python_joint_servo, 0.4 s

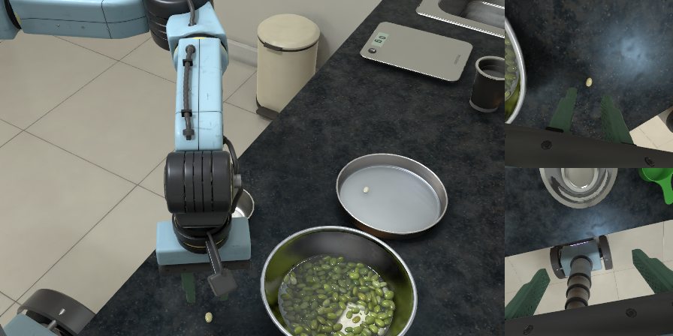R joints 111 38 -84 104 111 -104 69, 399 -159 1150, 0 0 -100, 0 -100 0, 110. L joints 93 31 -102 87 93 -80 2, 499 150 928, 0 0 -100, -81 -59 0, 32. Torso joints 277. Camera 776 -208 1595, -36 62 -70, 86 51 1
right.servo_j([1.937, 0.671, -1.464, 1.817, 1.940, -1.817, 1.207])
right.gripper.move(0.110)
left.servo_j([1.624, 0.534, -1.772, 1.526, 1.627, -1.398, 0.042])
left.gripper.move(0.032)
torso.move(0.277)

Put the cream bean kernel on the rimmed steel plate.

left.servo_j([1.581, 0.528, -1.784, 1.515, 1.593, -1.362, 0.044])
